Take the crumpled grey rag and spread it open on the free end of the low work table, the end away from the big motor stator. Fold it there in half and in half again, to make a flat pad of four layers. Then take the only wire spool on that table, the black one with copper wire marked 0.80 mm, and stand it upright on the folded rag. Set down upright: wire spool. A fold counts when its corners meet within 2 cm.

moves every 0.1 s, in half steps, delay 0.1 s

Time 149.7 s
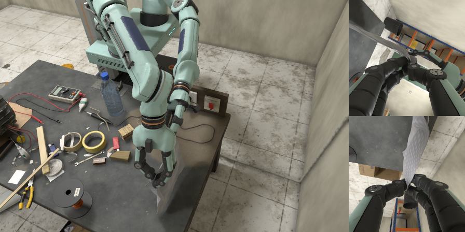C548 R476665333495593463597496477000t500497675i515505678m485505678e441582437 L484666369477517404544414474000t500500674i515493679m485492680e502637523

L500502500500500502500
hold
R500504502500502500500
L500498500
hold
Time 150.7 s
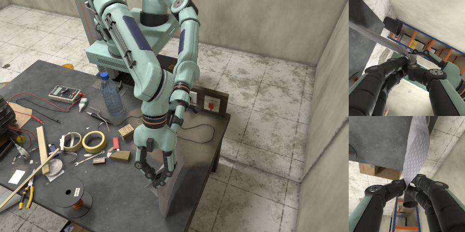C548 R477665333495592462597496478000t500496676i515505678m485505678e441581437 L484666369477517404545415474000t500500674i515493679m485492680e501637523

hold
hold
R500498500 L500498502
hold
R500500502
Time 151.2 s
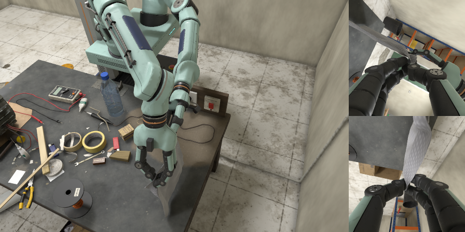C548 R476665333495593463597496477000t500495676i515505678m485504678e441582437 L485666369477517404545415474000t500500674i515493679m485492680e502637523

R498500500 L498500500
hold
R502500500500500500500 L500500500
hold
hold
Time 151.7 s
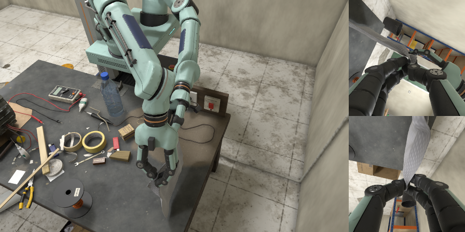C548 R476665333496592462598496478000t500496676i515505678m485504678e441581437 L485666369477517404545415474000t500500674i515493679m485492680e502637523

L500500500
hold
L500500500
R500500500
hold
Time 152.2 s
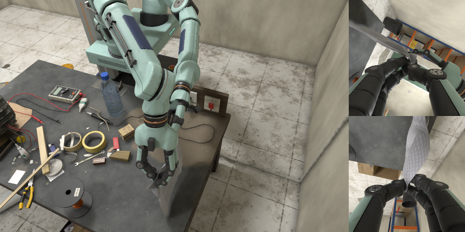C548 R476665333495592462597496478000t500496675i515505678m485505678e441582437 L485666369477517404545415474000t500500674i515493679m485492680e502637523

hold
L500500500
R502498502
L500500500
hold
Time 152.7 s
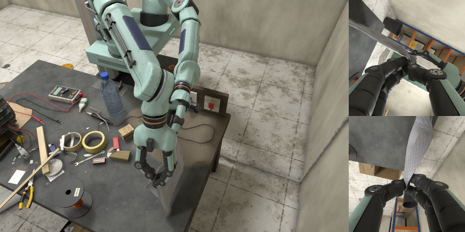C548 R476665333495592462597496478000t500495676i515505677m485504678e441582437 L485666369477517404545415474000t500500674i515493679m485492680e502637523

R498500502
hold
hold
hold
hold
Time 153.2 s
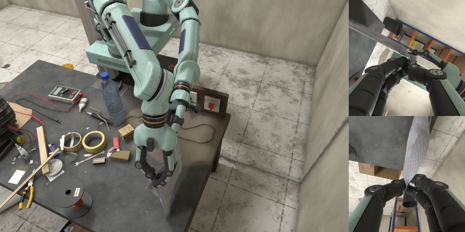C548 R476665333495593462597496478000t500495676i515505677m485504678e441582437 L485666369477517404545415474000t500500674i515493679m485492680e502637523

hold
hold
hold
hold
hold
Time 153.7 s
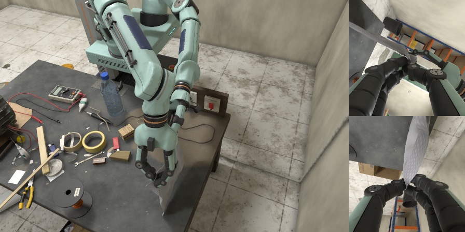C548 R476665333495592462598496478000t500495676i515504677m485504678e441581437 L485666369477517404545415474000t500500674i515493679m485492680e502637523

hold
R506498503t500529482
R500500500
L500500500
R502496500
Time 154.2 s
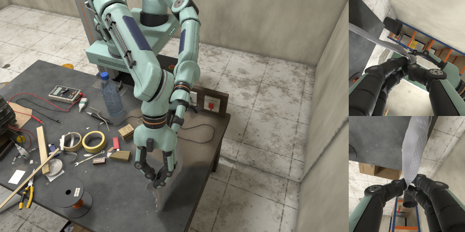C548 R476665333495592462597496478000t500495676i515505677m485505679e441582437 L485666369477517404545415474000t500500674i515493679m485492680e502637523

hold
hold
Rm500475486
hold
hold
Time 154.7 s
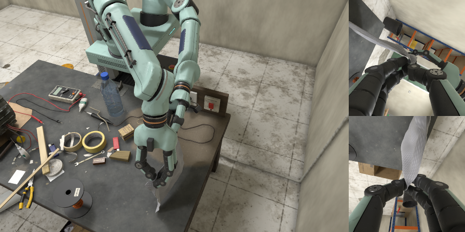C548 R476665333495592462597496478000t500495676i515505677m485504679e441582437 L485666369477517404545415474000t500500674i515493679m485492680e502637523

R500500502
R500500502502500500500
Le494492499
hold
Le490488496
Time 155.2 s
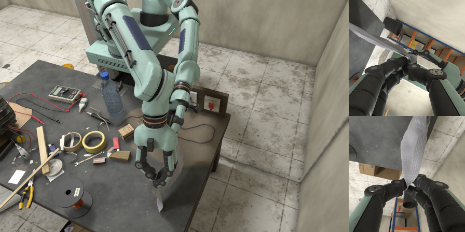C548 R476665333495593463597496478000t500495676i515505677m485504679e441582437 L485666369477517404545414474000t500500674i515493679m485492680e501636523

Le488484498
hold
Le486486496
R500500500 Le483484495
Le481484495
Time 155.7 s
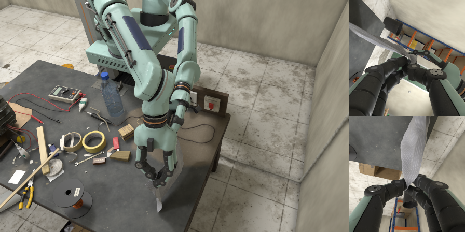C548 R476665333495593463597496478000t500495676i515505677m485504679e441582437 L485666369477517404545415474000t500500674i515493679m485492680e498632522

hold
Le483490493
hold
hold
hold
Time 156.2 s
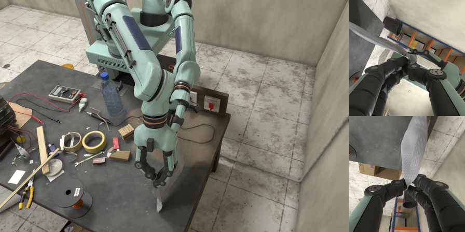C548 R476665333495593463597496478000t500495676i515505677m485504679e441582437 L485666369477517404545415474000t500500674i515493679m485493680e495630521

hold
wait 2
R502498500 L502498500500498500500
R508496501 L506494501
R512490502 L510488502502496500500
R516484502 L516482502e500482502
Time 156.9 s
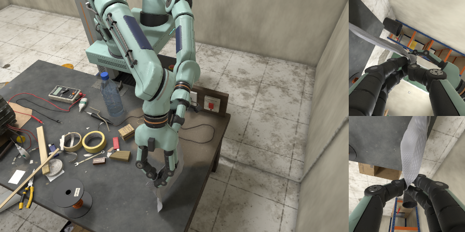C548 R478664333495593463597496478000t500495676i515505677m485504679e442582437 L486665369479517404545415474000t500500674i515493679m485493680e495629522

R522480503 L522478503500496500500e502480502
R530480503498498500500 L528482504500496500500
R540486504 L536488506500494500500
R548494506500498500500 L543494507500492500500
R553502508 L549500508500492500500
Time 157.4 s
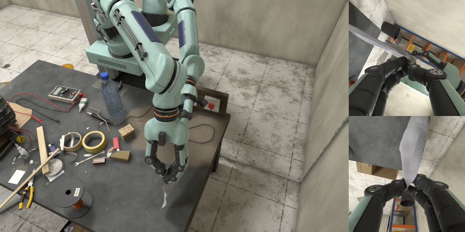C548 R486661334495593462598496479000t500495676i515505677m485504679e446584437 L494662370483518403546415477000t500500674i515493679m485493680e498625523

R557500509500496500500 L553500510500492500500
R559498509500496500500 L555498511500490500500
R561500510500496500500 L555498511500490500500
R562502508 L557500509500490500500
R562504506500498500500 L556504507500492500500
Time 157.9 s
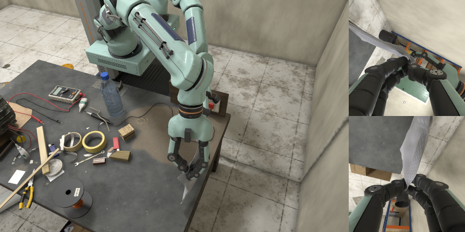C548 R503661337496593463598497482000t500495676i515505677m485504679e456590437 L509662373491517402548415481000t500500674i515493679m485493679e504624526

R562510506500496500500 L558512505500492500500
R560518505 L558520505500492500500
R544524503 L542524505500494500500
R524532500 L524530502
R512542500 L510542500502498498500
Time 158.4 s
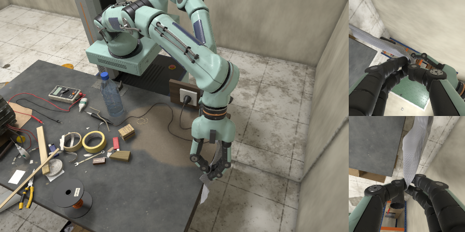C548 R515666337497593463599497483000t500495676i515505677m485504679e466600436 L522667374496518402549415483000t500500674i515493679m485493679e508629526

R506554501 L504552499503500496500
R502558500 L502556498505500497500
R500556498 L500558498505500495500
R498554500498498498500 L498554498506500491500
R496552501 L496550499508502489500
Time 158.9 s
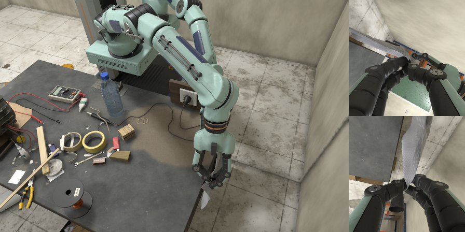C548 R516681337497593462599496484000t500495676i515504677m485504679e466603434 L522682374497522403545413479000t500500674i515493679m485493679e506639524

R494542501499500496500 L494540501510502487500
R494536501 L494536501510502487500
R494528501501500496500 L496528499508502489500
R496522501 L496520499506502491500
R496514501 L496514499505502495500
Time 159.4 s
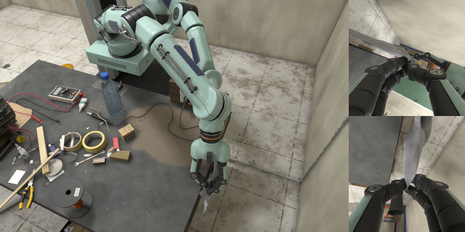C548 R515691337500593462598494483000t500495676i515505677m485504679e464603433 L520691374497529404535411471000t500500674i515493679m485493679e502644523

R498508502 L500508500505502497500
hold
L498500500
hold
R500500500
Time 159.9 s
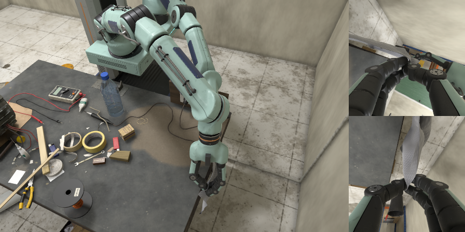C548 R514692338500593462598494483000t500495676i515505677m485504679e464603433 L520693374497531405533411469000t500500674i515494679m485493679e500645522

hold
hold
R500500500
R498502500
hold
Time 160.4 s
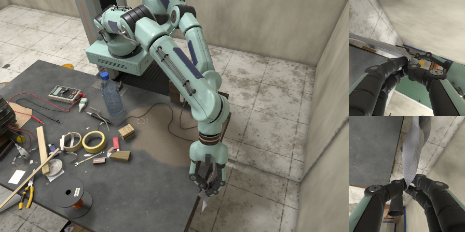C548 R514692338500593462598494483000t500495676i515505677m485504679e463603433 L520693374497531405533411469000t500500674i515494679m485493679e500645522

R500500500
hold
hold
hold
hold
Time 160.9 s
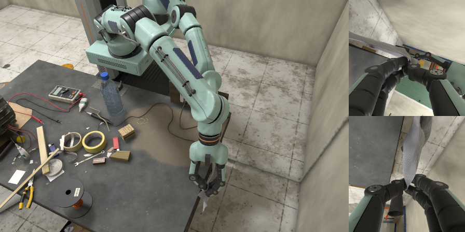C548 R514692338500593462598494483000t500495676i515505677m485504679e463603433 L520693374497531405533411469000t500500674i515494679m485493679e500645522

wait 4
R498500502499498496500 L498502502498500498500
R495504503497498493500 L494508501499502496500
R487512504498498489500 L488516502503504494500
R481524505498498486500 L481522503506504491500
R467530503497500479500 L473530504506504489500
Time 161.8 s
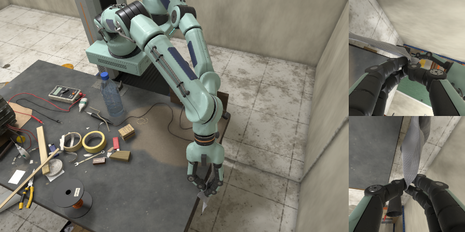C548 R512695338507592460598486485000t500495676i515504677m485504679e458599432 L518696375496533406529410467000t500500674i515494679m485493679e500645522

R463536506498500475500 L467534505506504489500
R458536508498500475500 L461534506506506489500
R456534507496498473500 L461532506506506489500
R452530507496498473500 L456530507507506491500
R448530508496500473500 L452528507507506493500
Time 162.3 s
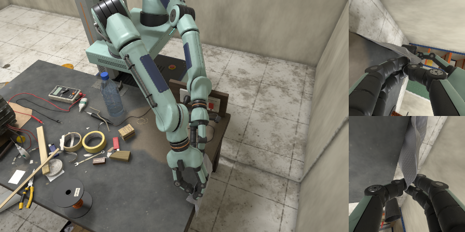C548 R501704340527586457592464486000t500495676i515504677m485504678e441593429 L507705376495538408518410461000t500500674i515494678m485493679e498645521

R448528510496500473500e451500488 L452524509505504493500e488486496
R446526510498500475500e400512478 L450522508505504495500e483482493
R436524508496500475500e376522474 L446520510505504495500
R424524508496500475500e366528477 L444516509503504494500
R434520510497498479500 L448514510501504494500
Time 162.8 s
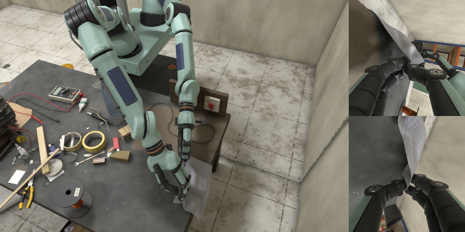C548 R488711342543578455583447486000t500495676i515505677m485503678e419595425 L494711378493542410512410457000t500500674i515494678m485493679e491640519

R438518508497498483500 L452512509499504496500
R450514506498500488500 L459508506
R465510507499500492500 L467504505500502498500
R477506506 L475502504
R483504503498498498500 L483502503500500498500
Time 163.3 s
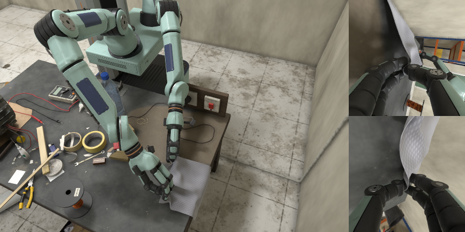C548 R476714344550573454578439487000t500495676i515505677m485503678e400601424 L483713380492542410508410457000t500500674i515494678m485493679e482636517

hold
R498502500500500498500
hold
R498500500
hold
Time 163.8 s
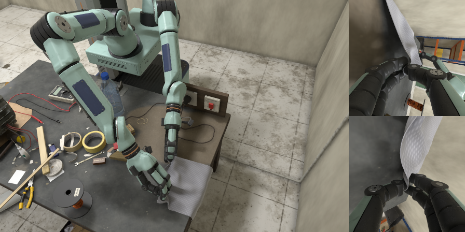C548 R476714344551573454577438488000t500495676i515504677m485503678e398602424 L483713380492542410508410457000t500500674i515494678m485493679e480635517

hold
hold
L498502500
hold
hold
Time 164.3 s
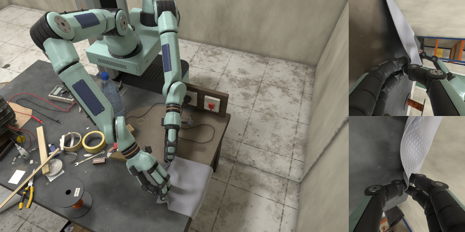C548 R476714344551573454577438488000t500495676i515504677m485503678e398602424 L482714380492542410508410457000t500500674i515494678m485493679e480636517

hold
hold
hold
hold
hold
